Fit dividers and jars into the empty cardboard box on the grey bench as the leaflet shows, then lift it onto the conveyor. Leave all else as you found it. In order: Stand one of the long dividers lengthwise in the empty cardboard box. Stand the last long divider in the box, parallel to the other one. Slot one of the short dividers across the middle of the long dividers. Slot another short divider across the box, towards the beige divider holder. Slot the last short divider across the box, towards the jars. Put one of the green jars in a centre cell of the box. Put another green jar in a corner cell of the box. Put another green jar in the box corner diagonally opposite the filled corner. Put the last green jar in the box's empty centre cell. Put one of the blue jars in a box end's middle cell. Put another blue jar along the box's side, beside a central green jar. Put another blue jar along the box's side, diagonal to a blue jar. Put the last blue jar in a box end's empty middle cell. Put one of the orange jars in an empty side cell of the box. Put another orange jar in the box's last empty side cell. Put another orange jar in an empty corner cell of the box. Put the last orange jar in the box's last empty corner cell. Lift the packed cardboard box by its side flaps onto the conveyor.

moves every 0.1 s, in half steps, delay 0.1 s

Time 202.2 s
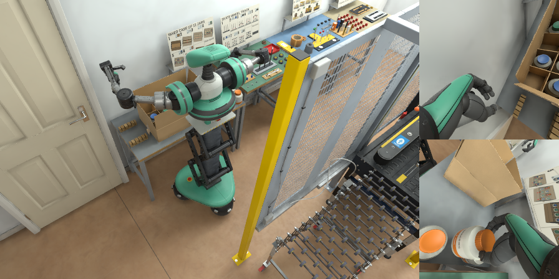C551 R529880749491597524406500465048t516515624i524578625m507578625r490542556l478542551e595801683 L338845656502597474509474404016t515469624i524438625m506437625r490460566l479461559e378797573

R449370475
R439374470
R429380466
R419390460
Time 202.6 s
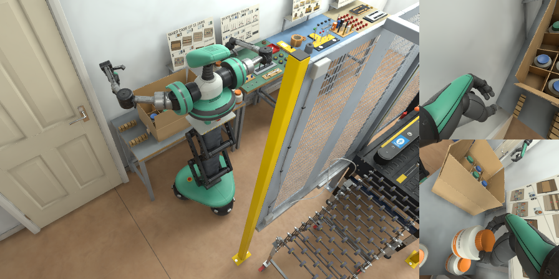C551 R517854743491597524406500465048t516515624i524578625m507578625r490542556l478542551e597797680 L338845655502597474509474404016t515469624i524438625m506437625r490460566l479461559e378797573

R409400454
R399414447
R391428441
R386446437e453492543 Le500500498
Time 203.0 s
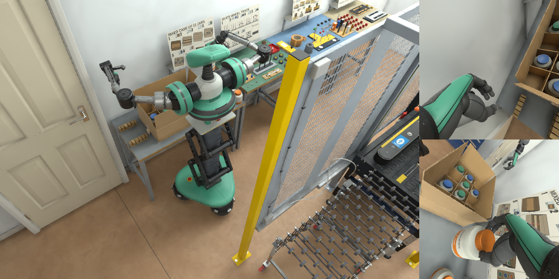C551 R497836732491597524406501465048t516515624i524578625m507578625r490542556l478542551e592797686 L338845655502597474509474404016t515469624i524438625m506437625r490460566l479461559e378797573

R380462433e445490547
R378482431e433494548
R378504429e425498548
R382524431e419502544
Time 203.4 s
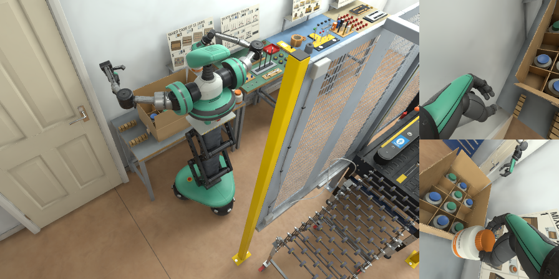C551 R472832718492597524406501465048t516515624i524578625m507578625r490542556l478542551e578795696 L338845655502597474509474404016t515469624i524438625m506437625r490460566l479461559e378797573

R386546435e413508540
R394566439e411516534
R399582445e411526526
R407596456e409530520
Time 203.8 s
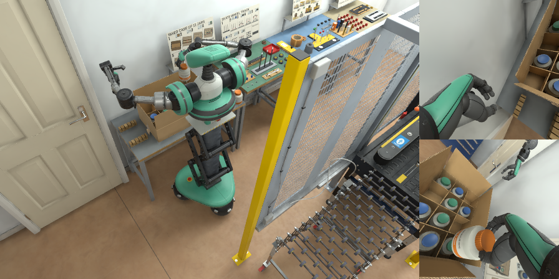C551 R449844705492597524406501465048t516515624i524578625m507578625r490542556l478542551e559799703 L338845655502597474509474404016t515469624i524438625m506437625r490460566l479461559e378798573

R411602464
R421612470
R429608476
R448596485
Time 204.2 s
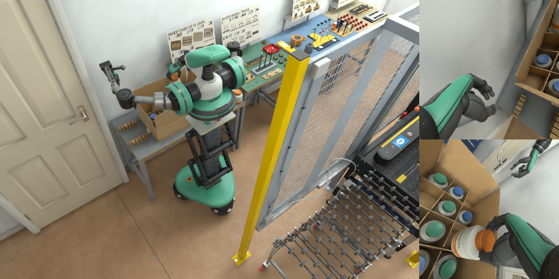C551 R432866698492597524406500465048t516515624i524578625m507578625r490542556l478542551e541807704 L338845655502597474509474404016t515469624i524438625m506437625r490460566l479461559e378798573

R468574491
R486542498502498502500
hold
R502502502
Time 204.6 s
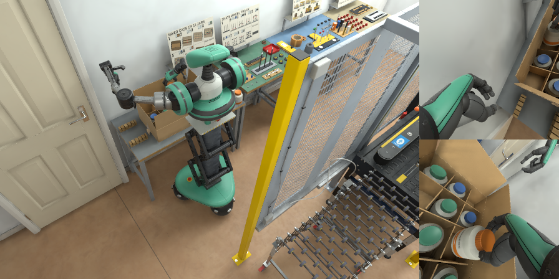C551 R427876697491597524406500465048t516515624i524578625m507578625r490542556l478542551e536812703 L338845655502597474509474404016t515469624i524438625m506437625r490460566l479461559e378798573

hold
hold
hold
R500520504500500498500
R498544506e486512496
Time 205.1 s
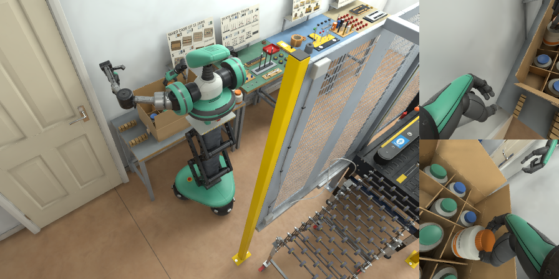C551 R427876697491597524406500465048t516515624i524578625m507578625r490542556l478542551e535813703 L338845655502597474509474404016t515469624i524438625m506437625r490460566l479461559e378798573

R498570504
R500582502
R502592500
R502590498
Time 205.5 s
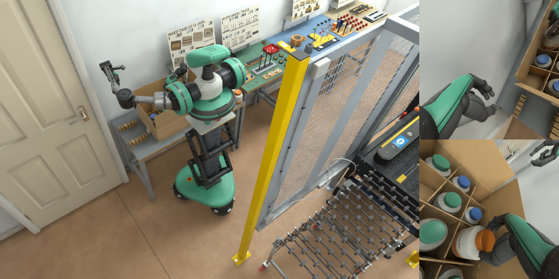C551 R427892698492597524406501465048t516515624i524578625m507578625r490542556l478542551e532819701 L338845655502597474509474404016t515469624i524438625m506437625r490460566l479461559e378798573

R502578498
R502558500
R500538500
R500526500
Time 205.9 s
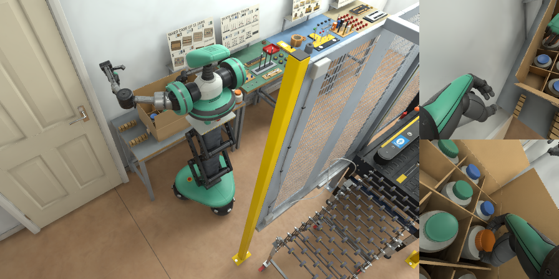C551 R427907698492597524406501465048t516515624i524578625m507578625r490542556l478542551e530826698 L338845655502597474509474404016t515469624i524438625m506437625r490460566l479461559e378798573

hold
R502502500
hold
hold
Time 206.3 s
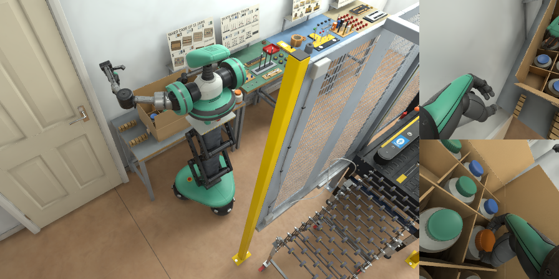C551 R427909698491597524406500465050t516513624i524579626m507578625r490542556l478542551e529827697 L338845655502597474509474404016t515469624i524438625m506437625r490460566l479461559e378798573

R500500500t501512499i499494500m500494499
Rt501500500i500499500m500499500
Rt500499500i500501500m500501500
Rt500499500i500502500m500502500
Rt500499500i500502500m500502500
Rt500498500i500503500m500503500
Rt500496500i500504500m500504500r500500503l500498503
Rt499497500r500499504l500499503
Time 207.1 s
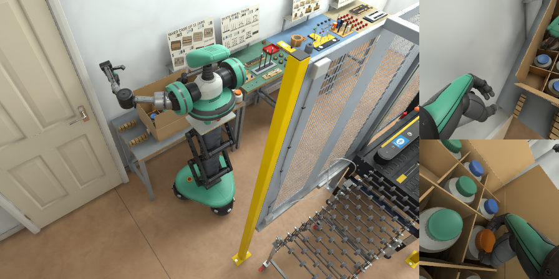C551 R427909698492597524406501465055t516512624i524582626m507581625r490542556l478542551e529827697 L338845655502597474509474404016t515469624i524438625m506437625r490460566l479461559e378798573

Rr500498507l501497504
Rl501499505
R502486500i499500500r500500504l500500503e500486506
R502462500r500500502l500500503
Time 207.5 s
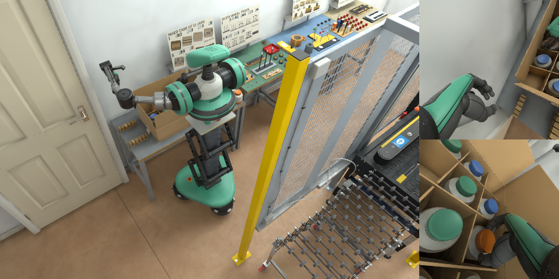C551 R427909698492597524406501465060t515509624i524584626m507584625r490540563l478539556e529826698 L338845655502597474509474404016t515469624i524438625m506437625r490460566l479461559e378798573

R514432502t500501500r500500502
R536410503
R560396506r500500502l501500501
R580390508l501500501
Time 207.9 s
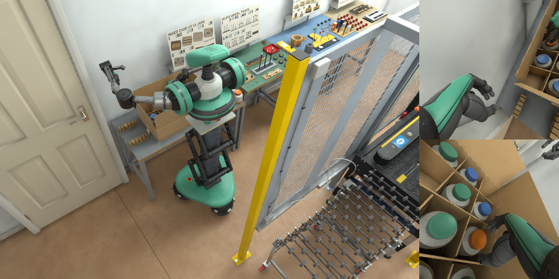C551 R432894699491597525406500465059t515510624i523584626m507584625r490541565l478539558e540818702 L338845655502597474509474404016t515469624i524438625m506437625r490460566l479461559e378798573

R594392508498496498500t500497500i500503500m500503500
R604398511496492498500
R610404511492486498500
R616412513490480498500
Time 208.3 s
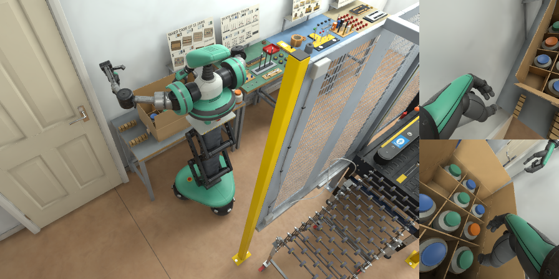C551 R451873701490597523408500461064t515507624i523587626m507586625r490541566l479539559e563807701 L338845655502597474509474404016t515469624i524438625m506437625r490460566l479461559e378798573

R624426515490476496500
R632444517488472496500
R638464520488468496500
R641482522486466496500
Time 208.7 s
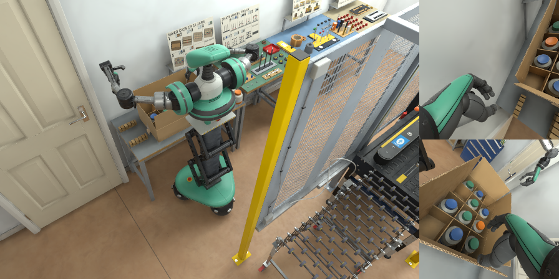C551 R477859704488598515416499445065t515507624i523587626m507587625r490541566l479539559e585801691 L338845655502597474509474404016t515469624i524438625m506437625r490460566l479461559e378798573

R643502522486464494500
R643518522488464492500
R642532520488464492500
R638542518488464492500
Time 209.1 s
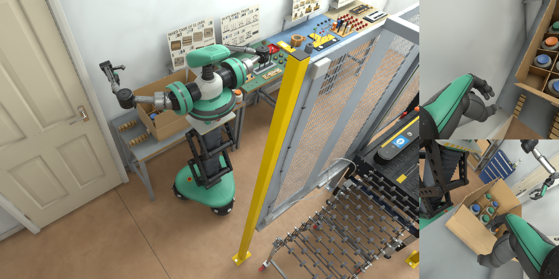C551 R507860708489599505433497426065t515507624i523587626m507587625r490541566l479539559e596799681 L338845655502597474509474404016t515469624i524438625m506437625r490460566l479461559e378798573

R636554519488466492500
R632566519490470492500
R626576517492474492500
R622582517494478492500
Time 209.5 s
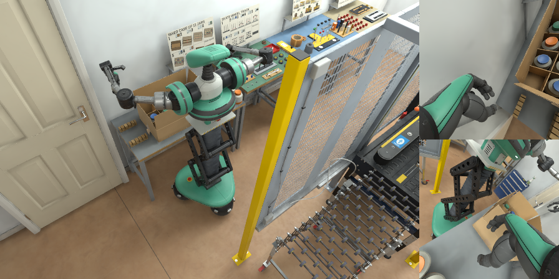C551 R534872711493600496451493413065t515507624i523587626m507587625r490541566l479539559e598799679 L338845655502597474509474404016t515469624i524438625m506437625r490460566l479461559e378798573

R614590515496484494500
R604598513
R584592508
R558574505502498498500
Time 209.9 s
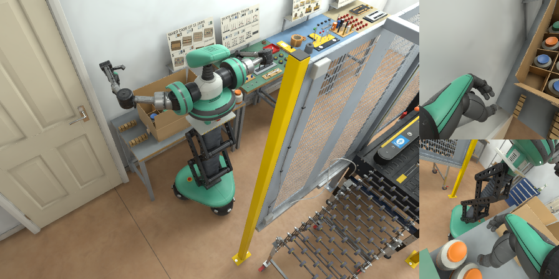C551 R556891714496600493458492410065t515507624i523587626m507587625r490541566l479539559e597802680 L338845655502597474509474404016t515469624i524438625m506437625r490460566l479461559e378798573

R532548503
R512520502502500498500
R502504500
hold
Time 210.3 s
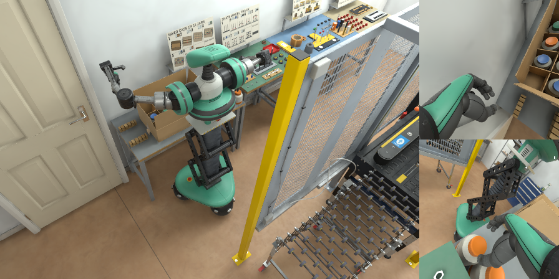C551 R562899715497600493459493409065t515507624i523587626m507587625r490541566l479539559e596804681 L338845655502597474509474404016t515469624i524438625m506437625r490460566l479461559e378797573

hold
R500516500
R500534500
R498546500
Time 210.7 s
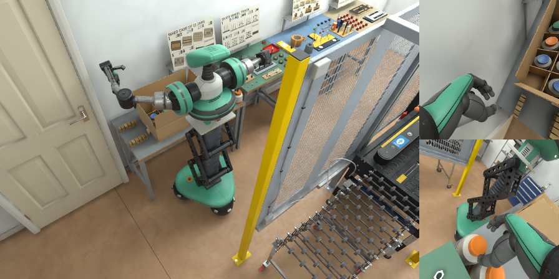C551 R562902715497600493458493409065t515507624i523587626m507587625r490541566l479539559e594805682 L338845655502597474509474404016t515469624i524438625m506437625r490460566l479461559e378797573

R498544502t500503500i500498500m500497500
R500538500t500504500i500496500m500496500
R500530500i500496500
R500516500t500506500m500497500r500500499
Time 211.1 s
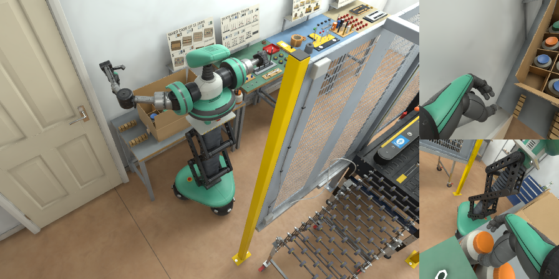C551 R561911715497600493458493409058t515510624i523584626m507583625r490541566l479539559e591810685 L338845656502597474509474404016t515469624i524438625m506437625r490460566l479461559e378798573

Rt500501500m500499500r500499500
Rt500506500i500497500m500497500r500500499
Rt500502500r500499500
Rt500504500i500495500m500495500
Rt500498500i500495500m500499500
Rt500503500i500499500m500498500
Rt501513498i500496499m499495498r500501498l500500499
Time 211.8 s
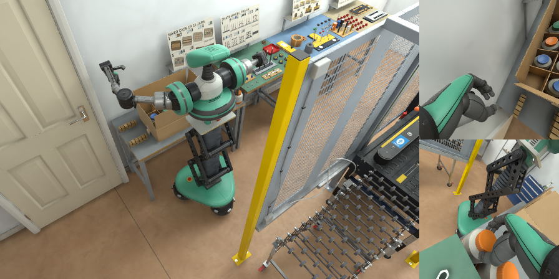C551 R561911715497600494458493409052t515513625i523579626m507580626r490540566l479539559e591810685 L338845655502597474509474404016t515469624i524438625m506437625r490460566l479461559e378797573

R500500500t501523496i499493499m499491498r500500497l500500497
R500498498t501524495i499490498m499489497r500500497
R500482498t501524495i499488498m500487497r500500497
R498466498i499487498r500500497l501501498
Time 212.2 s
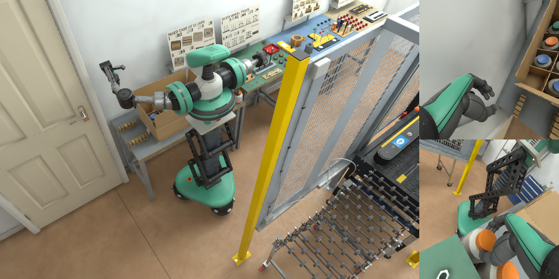C551 R561909715497600494458493409048t515516624i524579625m506579625r490540562l479539556e591809685 L338845656502597474509474404016t515469624i524438625m506437625r490460566l479461559e378798573

R494448494r500500497l501501498
R492438488r500500497l501501498
R494444488r500501497l500500498
R494458490
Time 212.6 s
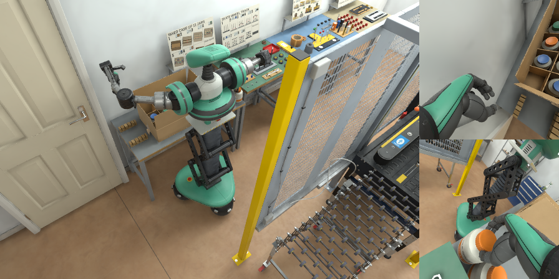C551 R560899713497600494459494409048t515516624i524579625m506578625r490540559l479540554e596803681 L338845655502597474509474404016t515469624i524438625m506437625r490460566l479461559e378797573

R496478494r500501498l500500498
hold
hold
R500498500r499501499l500501499
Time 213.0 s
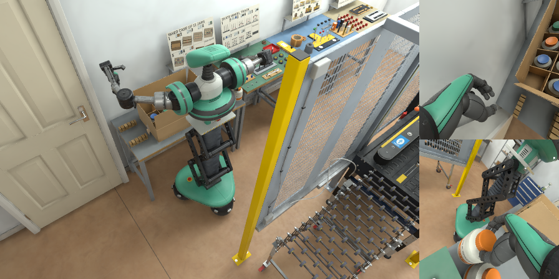C551 R560896713497600494459493409048t515516624i524579625m506578625r490541557l479540552e597802680 L338845655502597474509474404016t515469624i524438625m506437625r490460566l479461559e378798573

R498494498
R492472494
R484446490r500502499
R472416483
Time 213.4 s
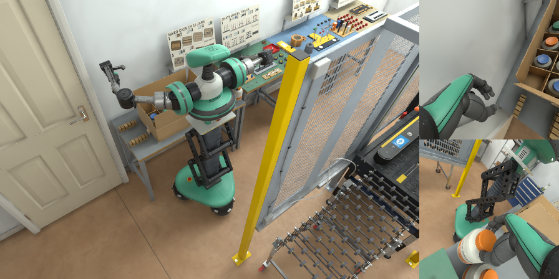C551 R558891712497600494459493409048t515516624i524579625m506578625r490542556l478541551e599800678 L338845656502597474509474404016t515469624i524438625m506437625r490460566l479461559e378798573

R459394477
R447384471
R437384468
R427388466498500502500
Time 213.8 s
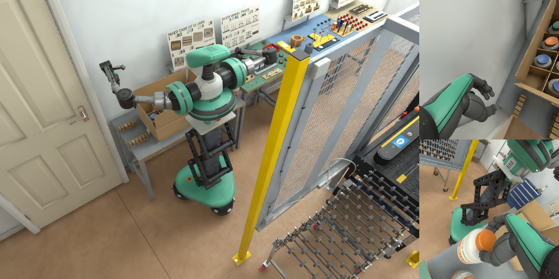C551 R548868706498600495459494409048t515516624i524579625m506578625r490543556l478541551e604794672 L338845655502597474509474404016t515469624i524438625m506437625r490460566l479461559e378797573

R421394464
R415402460
R411408458
R403416453
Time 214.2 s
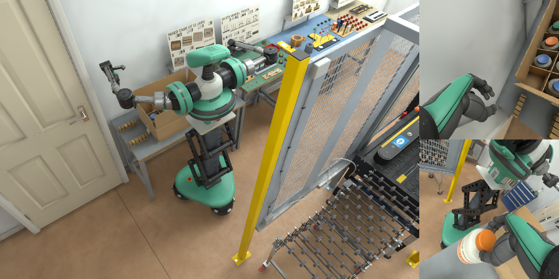C551 R531847698498600495459494409048t515516624i524579625m506578625r490543556l478541551e603793673 L338845655502597474509474404016t515469624i524438625m506437625r490460566l479461559e378797573

R397426449
R391440447
R387452445
R381466443e428514570
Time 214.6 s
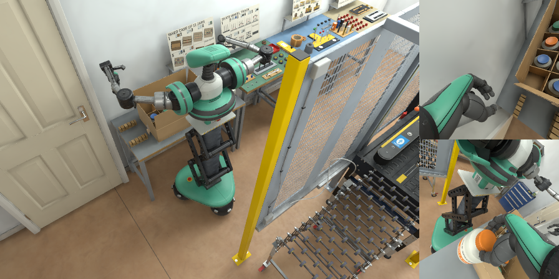C551 R509834687498600495459494409048t515516624i524579625m506578625r490543556l478541551e594798684 L338845655502597474509474404016t515469624i524438625m506437625r490460566l479461559e378797573

R377480443e414510570
R377494443
R377508441
R379522441
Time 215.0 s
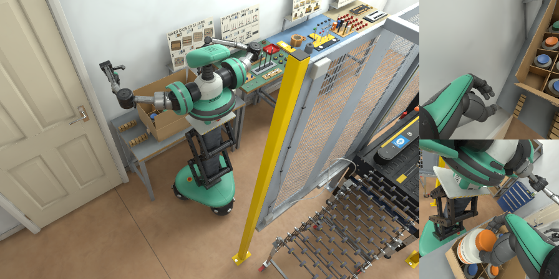C551 R484832674498600494459494409048t515516624i524579625m506578625r490543556l478541551e574801698 L338845655502597474509474404016t515469624i524438625m506437625r490460566l479461559e378798573

R383534441
R388548439e389522527
R394560439e392526515
R402572439e398530505
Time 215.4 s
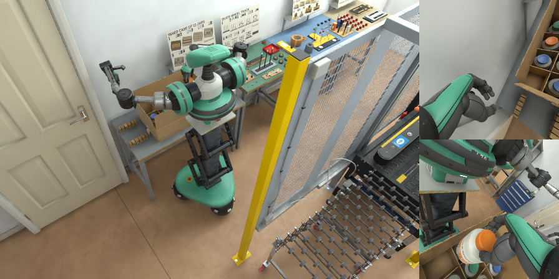C551 R461841662498600494459494409048t515516624i524579625m506578625r490543556l478541551e550806704 L338845655502597474509474404016t515469624i524438625m506437625r490460566l479461559e378798573

R408578440e404532498
R414588440e408536490
R420592440
R431598444
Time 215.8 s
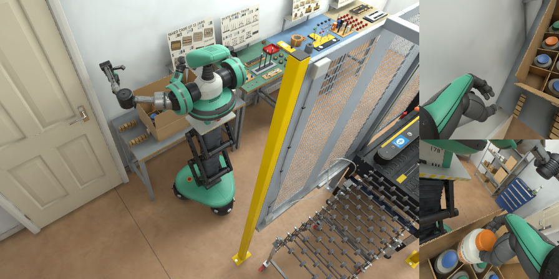C551 R443858649498600493459493409048t515516624i524579625m506578625r490543556l478541551e530813702 L338845655502597474509474404016t515469624i524438625m506437625r490460566l479461559e378798573

R443598451
R461584463502500502500
R477562477
R490536492
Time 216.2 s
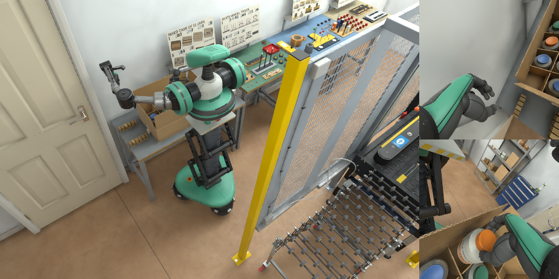C551 R433875640498600494459493409048t515516624i524579625m506578625r490543556l478541551e519822697 L338845655502597474509474404016t515469624i524438625m506437625r490460566l479461559e378798573

hold
hold
hold
R500520498e496502498
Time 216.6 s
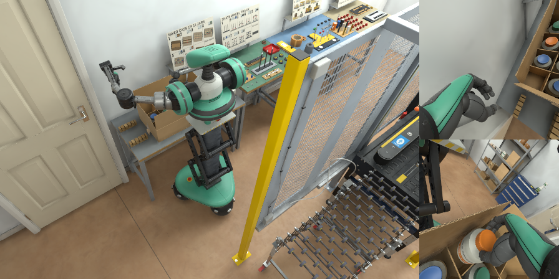C551 R433877640497600494459493409048t515516624i524579625m506578625r490543556l478541551e519822696 L338845655502597474509474404016t515469624i524438625m506437625r490460566l479461559e378797573

R498546498502500500500e492512492
R498570498e492526486
R500582500e494536482
R502592500e497540480
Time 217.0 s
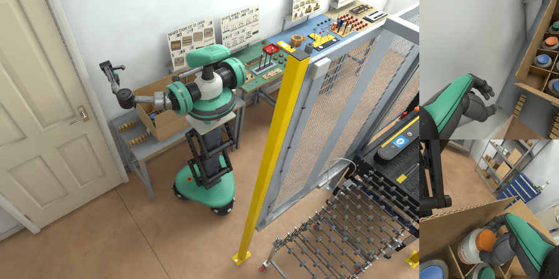C551 R432890640498600494459494409048t515516624i524579625m506578625r490543556l478541551e518827694 L338845655502597474509474404016t515469624i524438625m506437625r490460566l479461559e378797573

R504590500
R502574498
R502556500
R500538500
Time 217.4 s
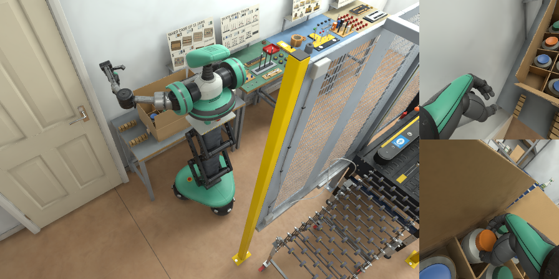C551 R433906640498600494459494409048t515516624i524579625m506578625r490543556l478541551e517835689 L338845655502597474509474404016t515469624i524438625m506437625r490460566l479461559e378798573

R502524500
R502510500
hold
hold
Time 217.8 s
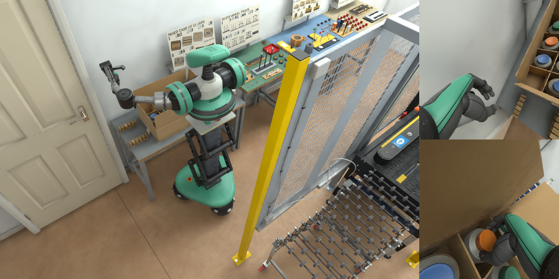C551 R433909640497600494459494409048t515515624i524579625m506578625r490543556l478541551e517836688 L338845655502597474509474404016t515469624i524438625m506437625r490460566l479461559e378798573

R500502500t500512498i499494499m501494499
Rt501500500i500499500m500499500
Rt500499500i500501500m500501500
Rt500499500i500502500m500502500
Rt500499500i500502500m500502500
Rt500498500i500503500m500503500
Rt500495500i500504500m500504500r500498503l500499502
Rt500496500i500503500m500503500r500497504l500498505
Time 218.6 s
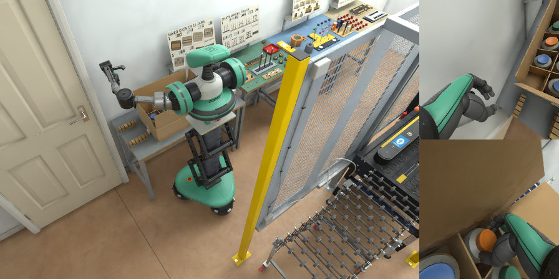C551 R433909640497600494458494409055t515512624i524582625m506582625r490543556l478541551e517836688 L338845655502597474509474404016t515469624i524438625m506437625r490460566l479461559e378798573

Rt500498500i500501500r500498507
hold
R500486500r500499503l501500502
R502462502r500500502
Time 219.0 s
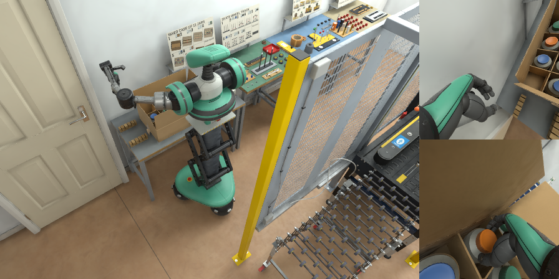C551 R433909640497600494458494409060t515509624i524584625m506584625r490540563l478539556e517836688 L338845655502597474509474404016t515469624i524438625m506437625r490460566l479461559e378798573

R510434512r500500502l501500502
R525410525r500500502e529452539
R543398539500500498500r500500502l500500502
R561396552
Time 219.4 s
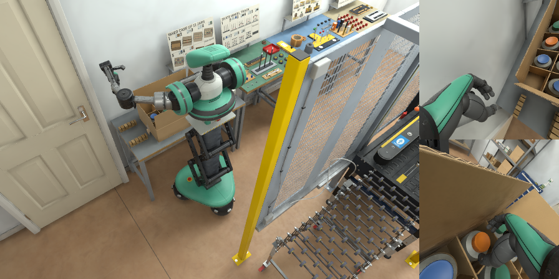C551 R436894643497600495459494409060t515509624i524584625m506584625r490540565l479539558e524827696 L338845655502597474509474404016t515469624i524438625m506437625r490460566l479461559e378797573

R572400562t500497500i500503500m500503500
R580404568498500496500
R588412572498500492500e590450520
R592422574496498488500e588450512
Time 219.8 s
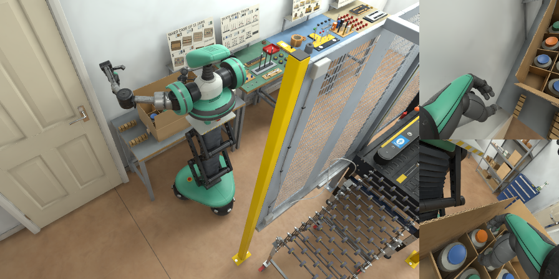C551 R452874656498600495458495409064t515507624i524587625m506587625r490540566l478539559e543817702 L338845655502597474509474404016t515469624i524438625m506437625r490460566l479461559e378798573

R596432578496498486500e586454504
R600442581496500484500e584460496
R602454585498500484500e580466490
R606466587498498484500e576470484
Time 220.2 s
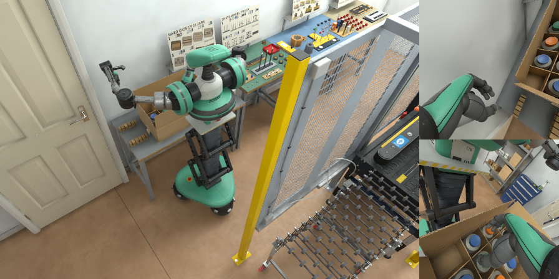C551 R472861673507600494458497409065t515507624i524587625m506587625r490540566l478539559e561808702 L338845655502597474509474404016t515469624i524438625m506437625r490460566l479461559e378798573

R608480591496498482500e564478482
R610492591496500482500e559482479
R610506591498500482500e551488479
R610518589498500482500e541492481
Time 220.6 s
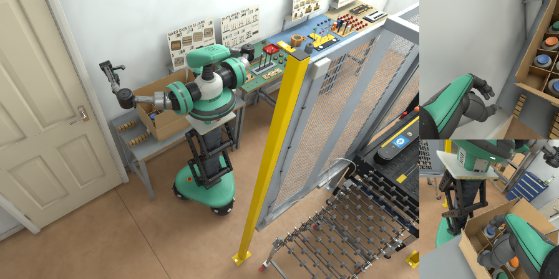C551 R495857691518598493458501409065t515507624i524587625m506587625r490540566l479539559e574804697 L338845655502597474509474404016t515469624i524438625m506437625r490460566l479461559e378798573

R608530589498500482500
R606544587498500482500
R604558583498500484500
R600568579498500486500
